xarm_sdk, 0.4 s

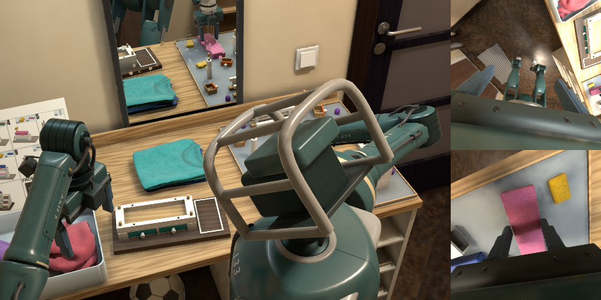R 203 -539 51, 0 0 -100, 79 62 0, 52. L 406 95 435, 0 0 -100, 0 -100 0, 110. Base. Camera -135 588 1205, 35 -67 -65, -89 -45 -1
right.set_servo_cartesian([202.5, -539.1, 50.6, 179.9, -0.1, 128.2])
right.set_gripper_position(400)
left.set_servo_cartesian([405.6, 95.1, 434.9, 180.0, 0.0, 0.1])
left.set_gripper_position(850)
base.move(0.0, 0.0, 0.0)

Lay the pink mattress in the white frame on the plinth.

right.set_servo_cartesian([201.8, -538.1, 38.2, 180.0, -0.1, 128.3])
right.set_gripper_position(555)
left.set_servo_cartesian([405.8, 95.3, 434.6, 180.0, 0.0, 0.1])
base.move(0.0, -0.2, 0.0)
